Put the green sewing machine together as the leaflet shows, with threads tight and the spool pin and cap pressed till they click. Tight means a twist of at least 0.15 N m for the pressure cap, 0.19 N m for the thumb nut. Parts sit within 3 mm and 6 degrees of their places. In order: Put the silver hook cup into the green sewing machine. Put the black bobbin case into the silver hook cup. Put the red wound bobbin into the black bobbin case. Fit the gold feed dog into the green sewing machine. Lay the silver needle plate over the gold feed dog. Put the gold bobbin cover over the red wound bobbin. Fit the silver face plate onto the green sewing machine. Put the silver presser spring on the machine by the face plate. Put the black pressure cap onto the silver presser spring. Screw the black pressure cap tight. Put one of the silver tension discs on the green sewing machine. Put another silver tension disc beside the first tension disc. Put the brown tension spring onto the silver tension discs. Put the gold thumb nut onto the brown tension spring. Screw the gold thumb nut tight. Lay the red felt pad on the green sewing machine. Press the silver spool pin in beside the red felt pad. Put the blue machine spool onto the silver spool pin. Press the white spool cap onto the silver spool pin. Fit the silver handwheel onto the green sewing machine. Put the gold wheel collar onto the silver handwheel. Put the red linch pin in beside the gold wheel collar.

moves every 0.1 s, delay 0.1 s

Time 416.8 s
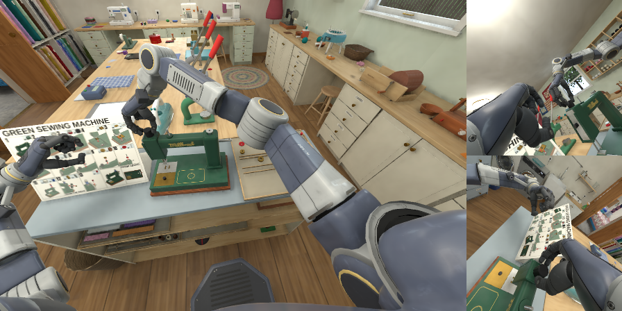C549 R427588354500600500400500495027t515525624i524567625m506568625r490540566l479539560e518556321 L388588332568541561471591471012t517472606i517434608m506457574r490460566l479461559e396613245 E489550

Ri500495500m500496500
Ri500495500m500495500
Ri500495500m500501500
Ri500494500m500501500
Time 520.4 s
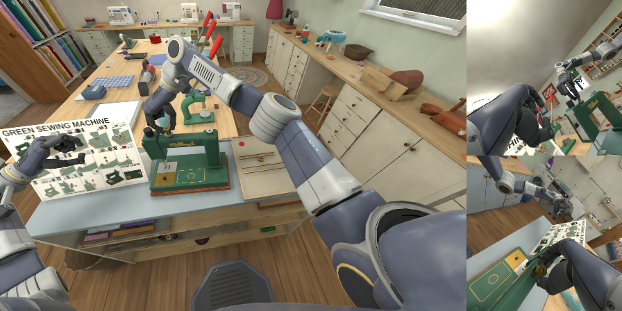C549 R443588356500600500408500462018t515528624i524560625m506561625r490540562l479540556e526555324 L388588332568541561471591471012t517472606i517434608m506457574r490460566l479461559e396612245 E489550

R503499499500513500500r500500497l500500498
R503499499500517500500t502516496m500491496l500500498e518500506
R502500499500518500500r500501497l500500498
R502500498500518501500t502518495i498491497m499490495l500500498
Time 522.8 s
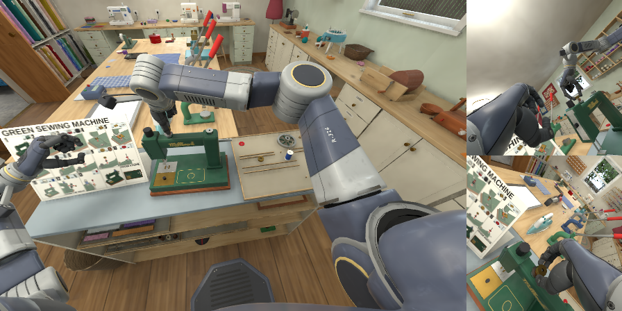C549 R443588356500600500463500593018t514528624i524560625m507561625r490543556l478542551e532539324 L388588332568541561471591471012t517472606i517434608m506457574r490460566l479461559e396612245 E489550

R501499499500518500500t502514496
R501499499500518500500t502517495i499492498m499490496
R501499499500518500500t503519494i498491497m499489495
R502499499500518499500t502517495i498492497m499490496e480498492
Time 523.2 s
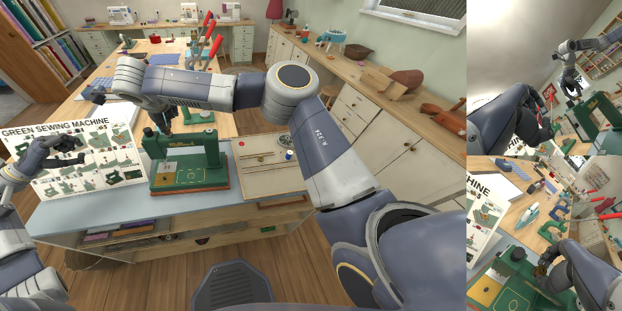C549 R443588356500600500490500599018t514528624i524560625m506561625r490543556l478542551e524539321 L388588332568541561471591471012t517472606i517434608m506457574r490460566l479461559e395612245 E489550

R502499499500518499500t503516496e480498491
R502499499500518500500t502515496i499493498m500491496e480501491
R502499498500518500500e480503490
R502500498500518500500
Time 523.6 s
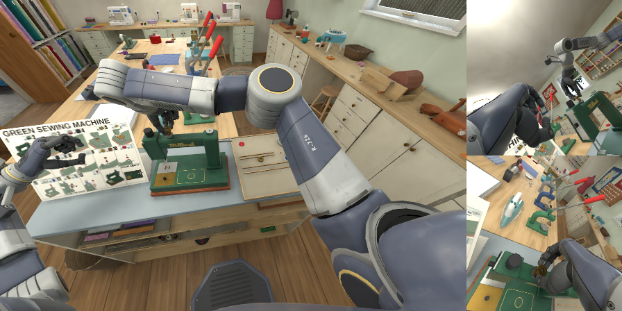C549 R443588356500600500514500599018t514528624i524560625m506561625r490543556l478542551e518539318 L388588332568541561471591471012t517472606i517434608m506457574r490460566l479461559e396613245 E489550

R501500499500517500500
R501500499500517500500t502517495i498492497m499490496
R501499499500518500500t503520494i498491497m499489495
R501499499500518500500t504522493m499488495
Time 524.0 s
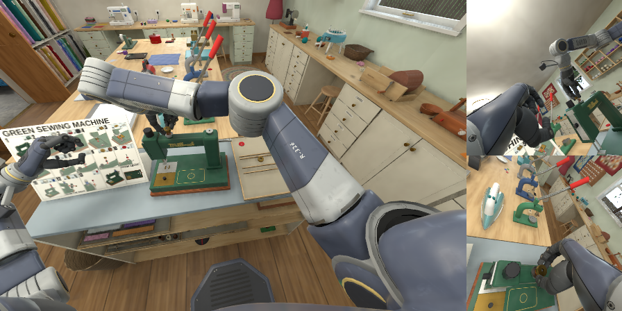C549 R443588356500600500543500590017t514528624i524560625m507561625r490543556l478542551e507542313 L388588332568541561471591471012t517472606i517434608m506457574r490460566l479461559e395613245 E489550

R501499499500514500500t504520494i498492497m499489495
R502499499501510500500t504522493i498491497m499488495
R502499499501505500500
hold
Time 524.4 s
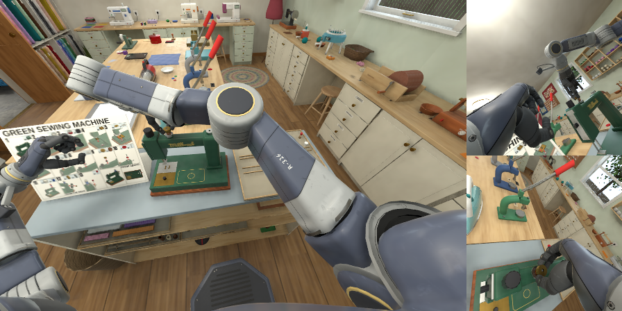C549 R443588356500600500560500580017t514528624i524560625m506561625r490543556l478542551e501543308 L388588332568541561471591471012t517472606i517434608m506457574r490460566l479461559e396613245 E489550

Rt503515496i499493498m500491496
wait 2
Rt501508498i499497499m500496498
Rt500501500i499500500m499500500
Rt500499500i500502500m500501500
Rt500498500i500503500m500503500
Rt500497500i500504500m500504500
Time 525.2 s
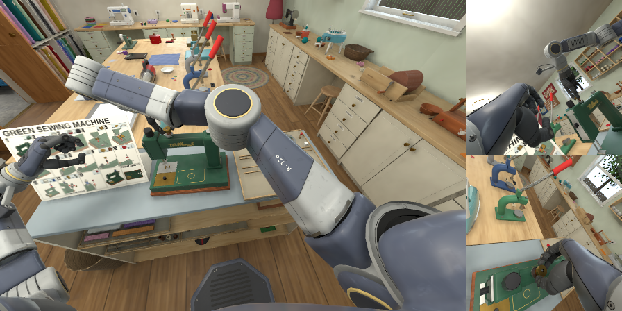C549 R443588357500600500560500580020t514526624i524561626m506562626r490543556l478542551e501543308 L388588332568541561471591471012t517472606i517434608m506457574r490460566l479461559e396613245 E489550

Rt501493500i500509500m500509500r500499502l500499501
R502500498t501495500i500508500r501497503l501497503
Rt501499500r500498506l501498505
Rr500499504
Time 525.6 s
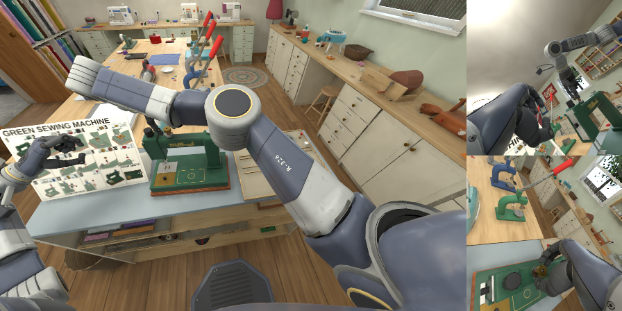C549 R443588356500600500560500580035t515520624i524570625m506571626r490540558l479539553e501543308 L388588332568541561471591471012t517472606i517434608m506457574r490460566l479461559e396613245 E489550

Rr500500503l500500502
R502499499500498500500r500500502l500500502
R502499498500494500500r500500502
R502499498500490500500r500500502l500500502
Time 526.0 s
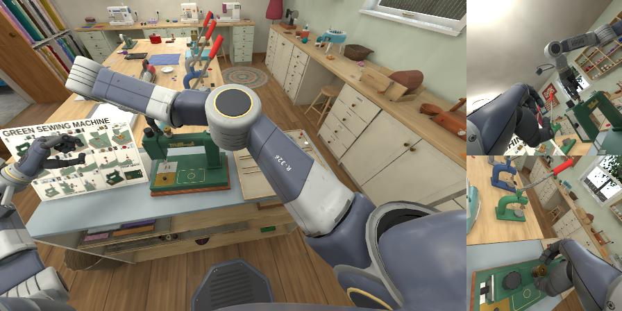C549 R443588356500600500559500581034t515522624i524571625m506572626r490540562l479539556e502543309 L388588332568541561471591471012t517472606i517434608m506457574r490460566l479461559e396613245 E489550

R502500499500486500500r500500502l500500502e516494511
R502500499500483500500r500500502e519493512
R502499498500482500500r500500502l500500502e520495512
R502499499499482501500e520497511
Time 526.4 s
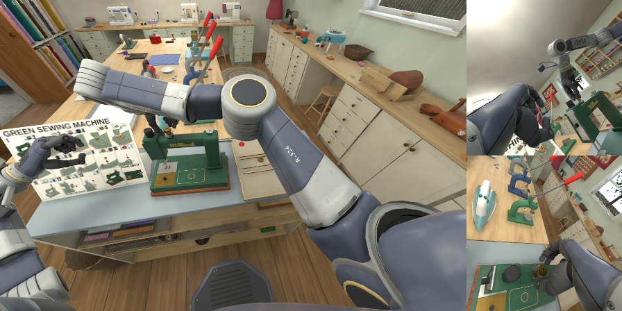C549 R443589356501600500538499592034t515522624i524571625m506572626r490540565l478539559e511541315 L388589332568541561471591471012t517472606i517434608m506457574r490460566l479461559e396613245 E489550

R501499499499482501500e519497510
R501499499500482500500
R501499499500482500500
R502499499500482500500
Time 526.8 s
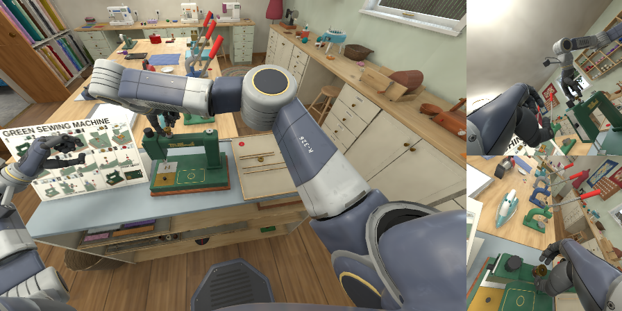C549 R443588356500600500515500599034t515522624i524571625m506572626r490540566l478539560e518539318 L388588332568541561471591471012t517472606i517434608m506457574r490460566l479461559e396613245 E489550

R502499499500482501500
R502500499500482501500
R502500499500482500500e516500505
R501499499500482500500
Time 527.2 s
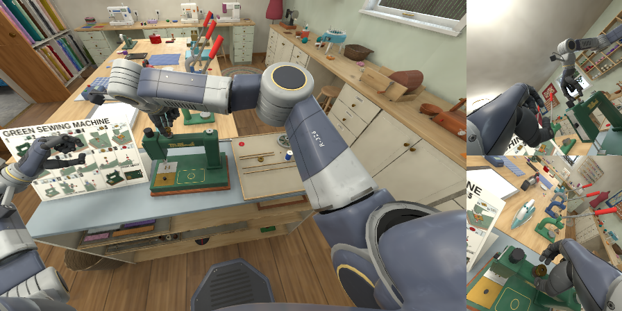C549 R443588356500600500484500599034t515522624i524571625m506572626r490540566l478539560e528539322 L388588332568541561471591471012t517472606i517434608m506457574r490460566l479461559e396613245 E489550

R501499498500482500500
R502499498500483500500
R502500499500483501500
R502500499500482501500
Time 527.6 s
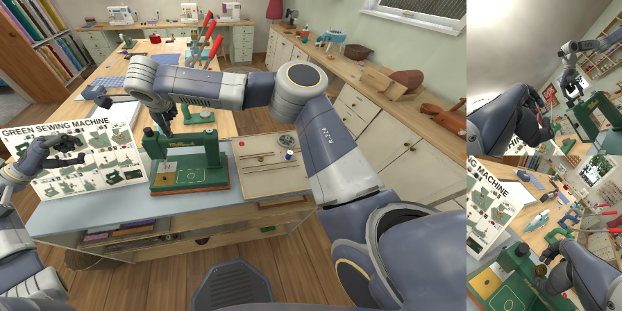C549 R443588356501600500458500591034t515522624i524571625m506572626r490540566l478539560e535541325 L388588332568541561471591471012t517472606i517434608m506457574r490460566l479461559e395612245 E489550

R502500499500482500500e512505504
R501499499500482500500e510505503
R500499499500482500500e508508503
R501499499500482500500e507510503
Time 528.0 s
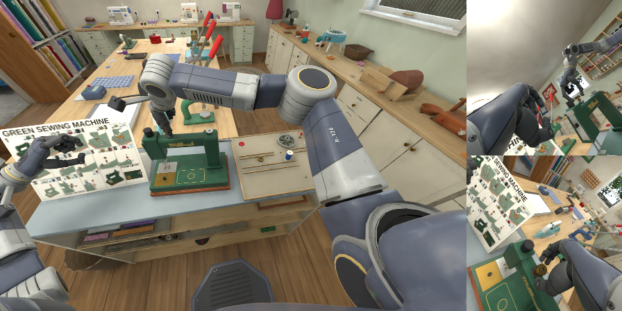C549 R443588356500600500437500578034t515522624i524571625m506572626r490540566l478539560e538542326 L388588332568541561471591471012t517472606i517434608m506457574r490460566l479461559e395612245 E489550

R501498499500482501500e506510503
R502499499500483501500
R502499499500483500500
R502500499500482500500
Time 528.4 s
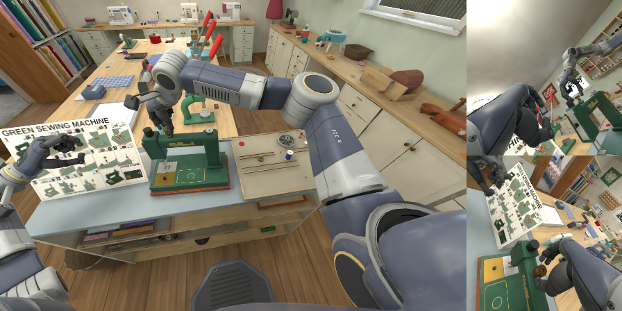C549 R443587356500600500419500558034t515522624i524571625m506572626r490540566l478539560e542546327 L388588332568541561471591471012t517472606i517434608m506457574r490460566l479461559e395612245 E489550

R502500499500482500500
R502500499500482500500
R501499498500482500500
R501499498500482500500e493507500
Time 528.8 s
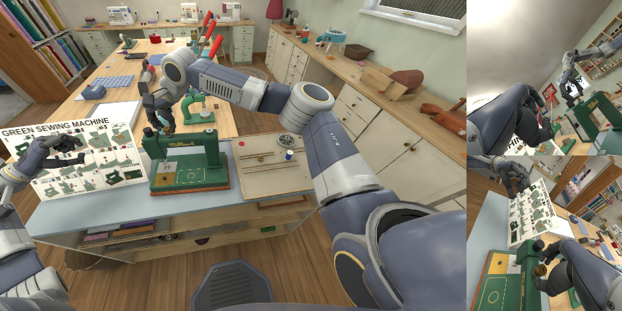C549 R443588356500600500406500534034t515522624i524571625m506572626r490540566l478539560e542551328 L388588332568541561471591471012t517472606i517434608m506457574r490460566l479461559e395612245 E489550

R501499498500482500500e491505499
R501500498500482500500e488506499
R502499499500482500500e487506498
R502499500500482500500e485503497
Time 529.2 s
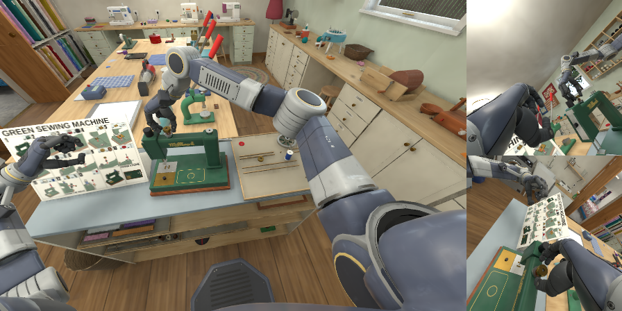C549 R443588356500600500400500503034t515522624i524571625m506572626r490540566l478539560e538556327 L388588332568541561471591471012t517472606i517434608m506457574r490460566l479461559e396613245 E489550

R502499499500482500500e483502496
R502498499500482500500e481499495
R502499499500482500500e478498494
R501500498500484500500
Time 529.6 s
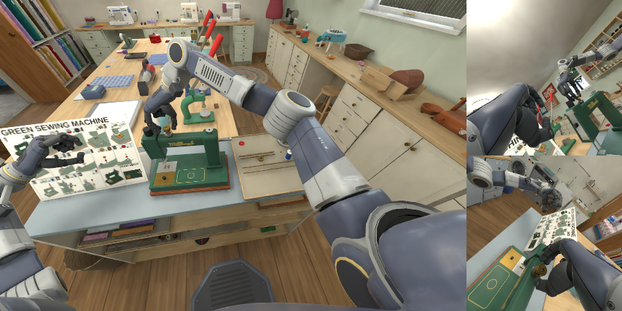C549 R443587356500600500403500476034t515522624i524571625m506572626r490540566l478539560e530554326 L388587332568541561471591471012t517472606i517434608m506457574r490460566l479461559e395612245 E489550

R502501498500488500500
R502500498500492500500
hold
R502499499
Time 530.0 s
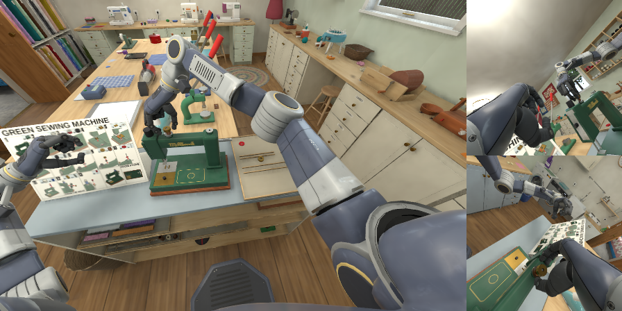C549 R443588356500600500408500460034t515522624i524571625m506572626r490540566l478539560e525554324 L388588332568541561471591471012t517472606i517434608m506457574r490460566l479461559e395612245 E489550

hold
hold
Rt500505500i500495500m500494500
hold
Rt500505500i500494500m500494500
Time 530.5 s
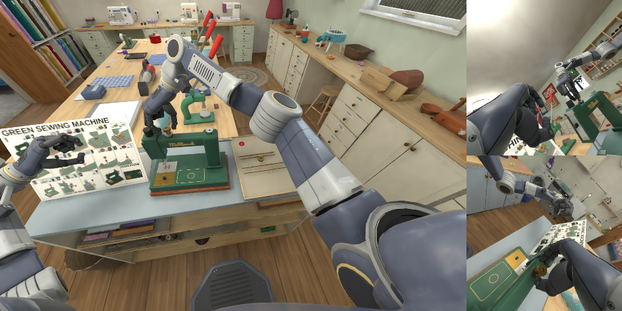C549 R443587356500600500408500461027t515525624i524567626m506567626r490540566l478539560e525554324 L388588332568541561471591471012t517472606i517434608m506457574r490460566l479461559e395612245 E489550

Rt500504500i500494500m500494500
Rt500499500i500494500m500494500
Rt500499500i500494500m500494500
Rt500502499i500499499m500498499
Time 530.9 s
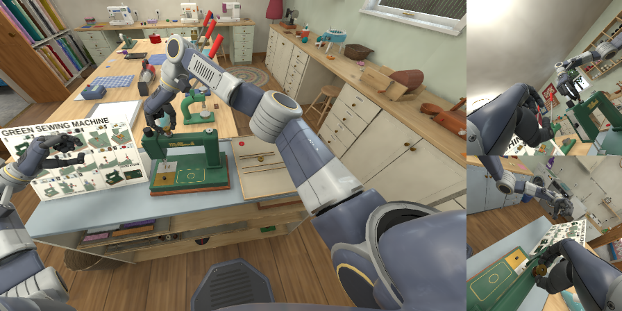C549 R443587356500600500408500461021t515526625i524562626m506562626r490540566l478539560e525554324 L388588332568541561471591471012t517472606i517434608m506457574r490460566l479461559e395612245 E489550

Rt501512497i499496498m500496497r500500499l501500499
Rt502521494i498493497m500493496r500500497l501500497
Rt502525492i498490496m500490495
Rt502523493r500500497l501500497
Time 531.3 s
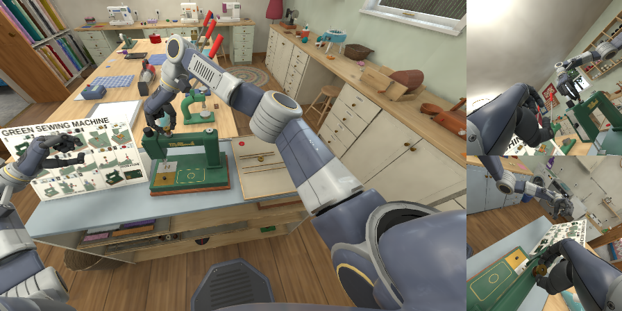C549 R443588356500600500408500461018t515529624i524561625m506562625r490540564l479539558e525554324 L388588332568541561471591471012t517472606i517434608m506457574r490460566l479461559e395612245 E489550

Rt502522493i498489496m499489495r500500497l501500497
hold
Ri498490497r500500497l500500498
Rr500500497l500500498
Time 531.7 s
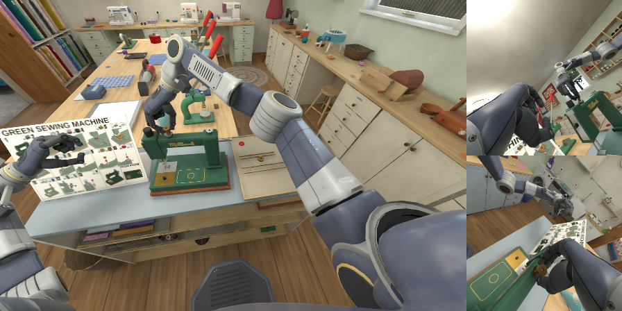C549 R443588356500600500408500461017t515529624i524561625m505562625r490540561l480539555e525554324 L388588332568541561471591471012t517472606i517434608m506457574r490460566l479461559e395612245 E489550

hold
Rr500501498l500501498
R501499499500502500500
R502499499500506500500
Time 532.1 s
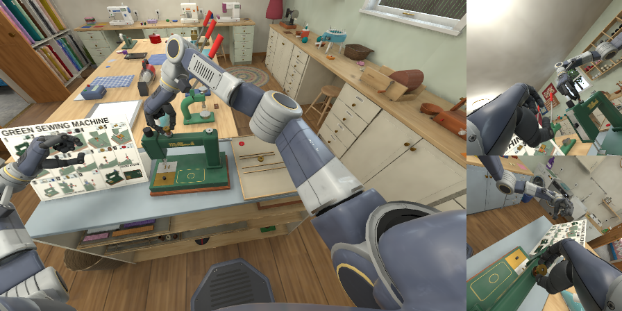C549 R443588356500600500408500461017t515529624i524561625m505562625r490540558l479540553e525554324 L388588332568541561471591471012t517472606i517434608m506457574r490460566l479461559e395612245 E489550

R502499499501511500500r500501499l500501499
R502499499501515500500
R501499499500517501500
R501499499500518501500r499501499l500501499
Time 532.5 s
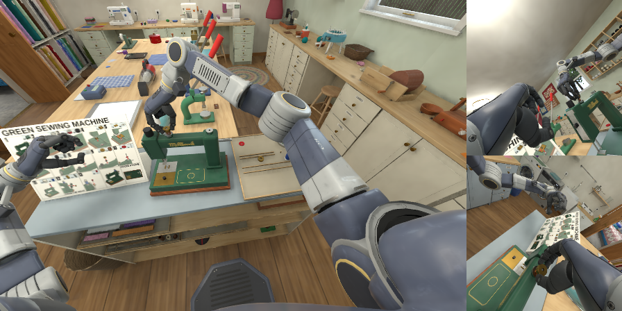C549 R443588356501600500402501478017t515529624i524561625m505561625r490541557l479541552e531555326 L388588332568541561471591471012t517472606i517434608m506457574r490460566l479461559e395612245 E489550

R501499498500518501500e515497504
R500499499500518500500e512494502
R501499499500518500500m500490496r500501499e511494501
R502499499500518500500
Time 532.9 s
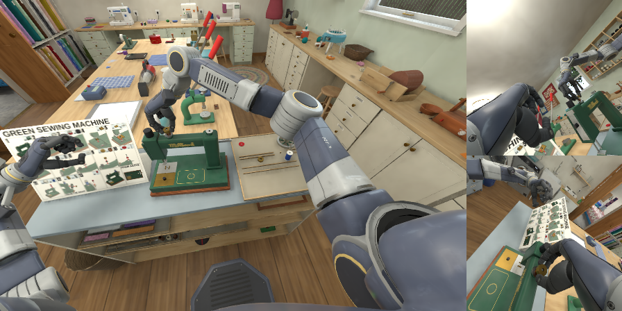C549 R443588356500600500400500506017t515529624i524561625m505561625r490542556l478542551e538555327 L388588332568541561471591471012t517472606i517434608m506457574r490460566l479461559e395612245 E489550

R502499499500518500500
R502499499500518500500
R502499499500518500500
R502499499500518500500
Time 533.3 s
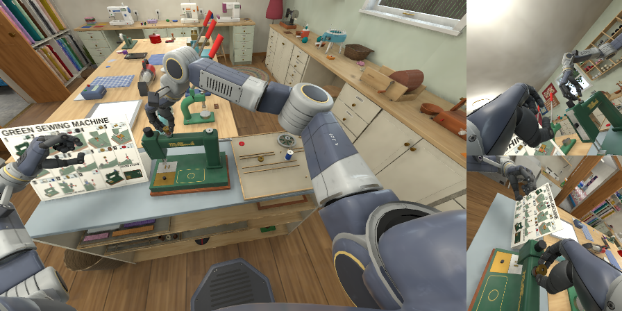C549 R443588356500600500405500532017t514529624i524561625m505562625r490543556l478542551e542551328 L388588332568541561471591471012t517472606i517434608m506457574r490460566l479461559e395612245 E489550

R502499500500518500500e499488499
R502499500500518500500e498486498
R502499499501518500500
R502499499500518500500
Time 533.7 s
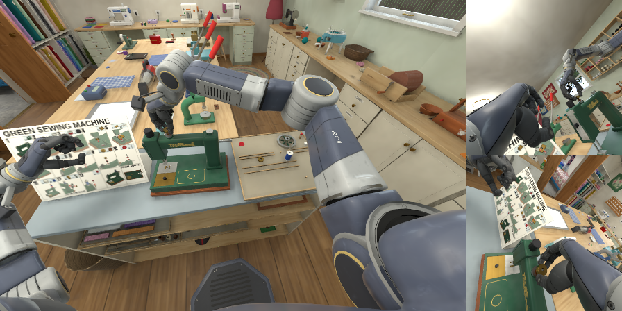C549 R443588356500600500420500559017t515529624i524561625m505562625r490543556l478542551e542546327 L388588332568541561471591471012t517472606i517434608m506457574r490460566l479461559e396613245 E489550

R502499499500518500500
R502499499500518500500
R501499500500518500500
R501499500500518500500e487491495
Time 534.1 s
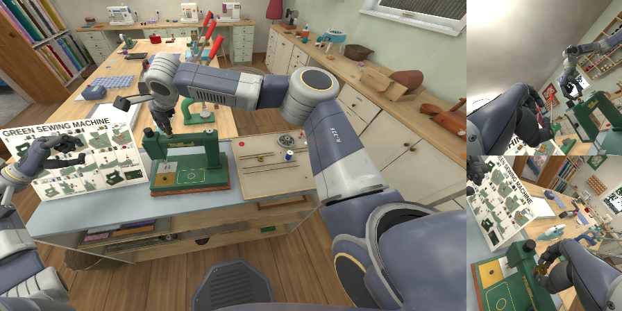C549 R443588356500600500439500579017t515529624i524561625m505562625r490543556l478542551e539542326 L388588332568541561471591471012t517472606i517434608m506457574r490460566l479461559e396613245 E489550

R502499500500518500500e486490495
R502499500500518500500
R501499500500519500500
R502499499501518500500
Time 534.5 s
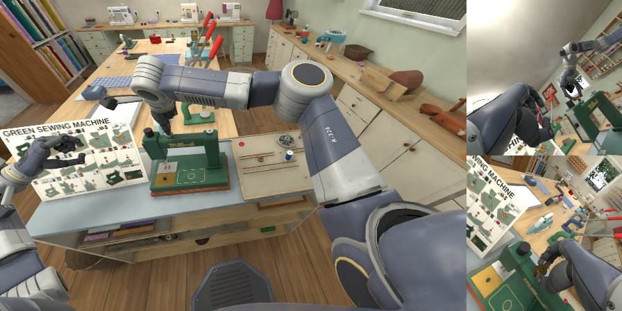C549 R443588356500600500460500591017t515529624i524561625m505562625r490543556l478542551e535539324 L388588332568541561471591471012t517472606i517434608m506457574r490460566l479461559e396613245 E489550

R502499499501518500500
R502500499500518500500
R502499499500518500500
R501499499500518500500e479498491
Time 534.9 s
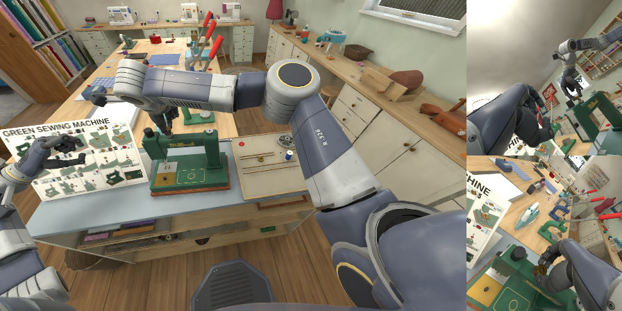C549 R443588356500600500486500599017t515529624i524561625m505562625r490543556l478542551e528539322 L388588332568541561471591471012t517472606i517434608m506457574r490460566l479461559e396613245 E489550

R501499499500518500500e479498490
R502499499500518500500
R502500499500518500500
R502499499500517499500
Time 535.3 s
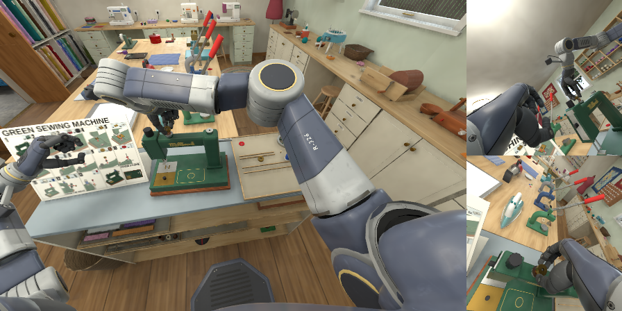C549 R443588356500600500517500598017t515529624i524561625m505562625r490543556l478542551e518538318 L388588332568541561471591471012t517472606i517434608m506457574r490460566l479461559e396612245 E489550

R503499499500518499500
R503499499500518500500
R502499499500518500500
R502499500500518500500
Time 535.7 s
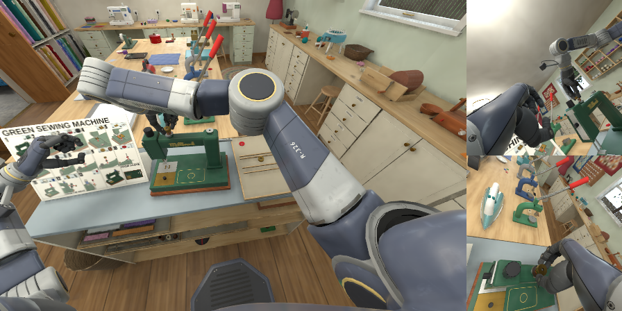C549 R443588356500600500540500592017t515529624i524561625m505562625r490543556l478542551e511540315 L388588332568541561471591471012t517472606i517434608m506457574r490460566l479461559e396612245 E489550

R503499499500516500500
R503499499500512500500
R502499499500507500500
R502499498
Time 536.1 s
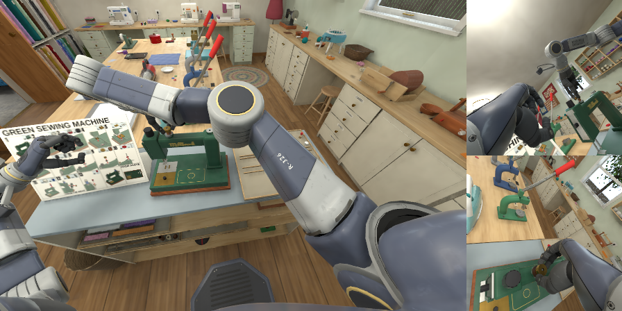C549 R443588356500600499559500581017t515529624i524561625m505562625r490543556l478542551e503542309 L388588332568541561471591471012t517472606i517434608m506457574r490460566l479461559e396612245 E489550

hold
Rt503522493i498489496r500501500
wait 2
Rt501511497i499494498m500495498
Rt499500500i499500500m500499500r500499500
Rt500498500i500502500m500501500
Rt500497500i500503500m500503500
Rt500497500i500504500m500504500
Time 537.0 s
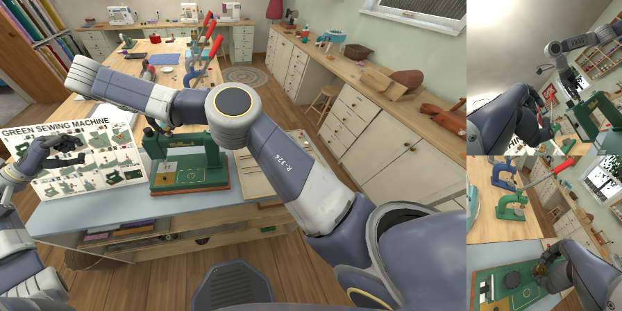C549 R443588356500600500560500580021t515527624i524563625m505563626r490542556l478542551e502543308 L388588332568541561471591471012t517472606i517434608m506457574r490460566l479461559e396612245 E489550

Rt500494500i500508500m500509500r500499502l500499501
Rt500496500m500507500r500497503l500498505
Rm501504500r500499506l500499504
Rr500499504l501498504
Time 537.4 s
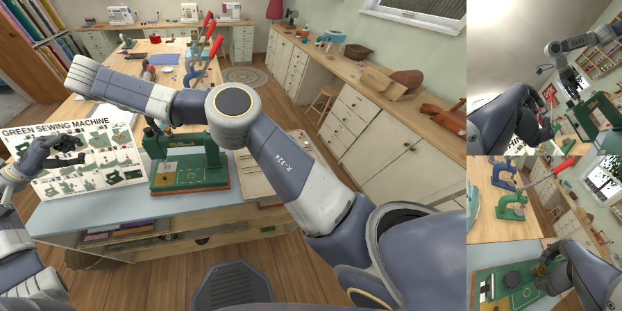C549 R443588356500600500559500580034t515522624i524571625m506571626r490540559l478540554e502543308 L388588332568541561471591471012t517472606i517434608m506457574r490460566l479461559e396612245 E489550

Rr500500503l501499504
R502500499500499500500r500500502l501499504
R502500499500495500500r500500502
R503499499500490500500r500500502e514493509
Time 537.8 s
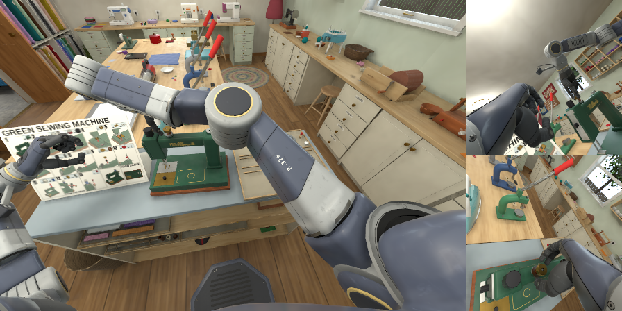C549 R443588356500600500558500581034t514522624i524571625m506571626r490540563l479539558e502543308 L388588332568541561471591471012t517472606i517434608m506457574r490460566l479461559e396612245 E489550

R503499499500485501500r500500502l500500501
R502499498500482501500r500500502
R502499498500482500500
R502499499500482500500
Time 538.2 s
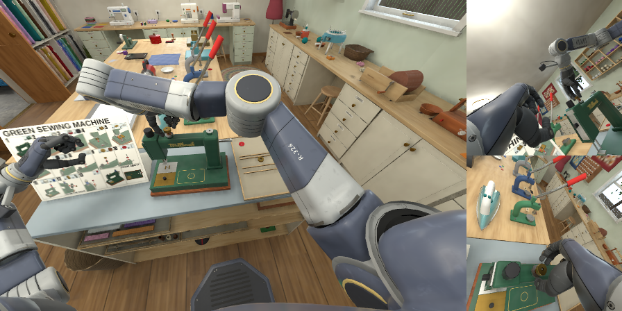C549 R443588356500600500535500594034t514522624i524571625m506571626r490540565l479539559e512540315 L388588332568541561471591471012t517472606i517434608m506457574r490460566l479461559e396613245 E489550

R501500499500482500500
R501499499500482500500e517496507
R501498499500482501500e517495507
R501498499500483501500
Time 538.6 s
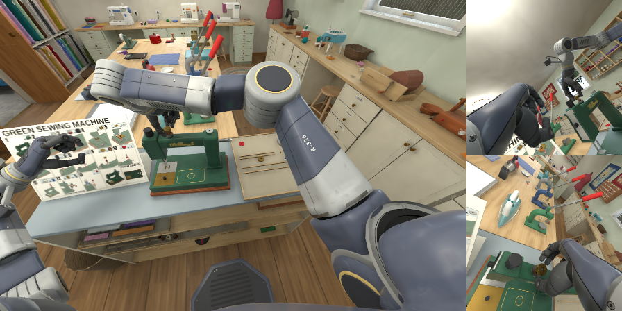C549 R443588356500600500508500600034t514522624i524571625m506571626r490540566l479539560e520537319 L388588332568541561471591471012t517472606i517434608m506457574r490460566l479461559e396612245 E489550

R501499499500483500500
R502500499500482500500
R501499499500482501500
R501499499500482501500
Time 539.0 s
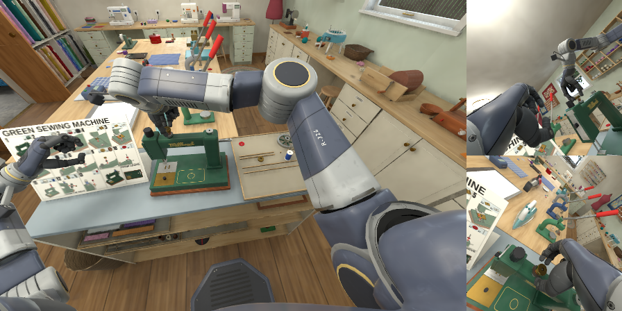C549 R443588356500600500481500598034t514522624i524571625m506571626r490540566l479539560e528538322 L388588332568541561471591471012t517472606i517434608m506457574r490460566l479461559e396612245 E489550

R501500499500482500500e515501505
R502500499500482500500
R502498499500482500500
R502499499500482500500
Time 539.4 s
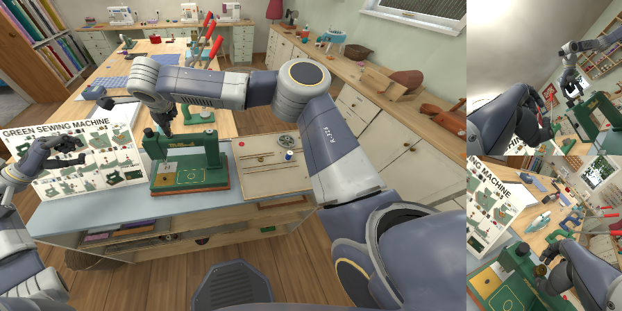C549 R443588356501600500454500589034t514522624i524571625m506571626r490540566l479539560e535539324 L388588332568541561471591471012t517472606i517434608m506457574r490460566l479461559e396613245 E489550

R501499499500483501500
R501499499500483501500
R501500499500482500500e509507503
R501500499500482500500
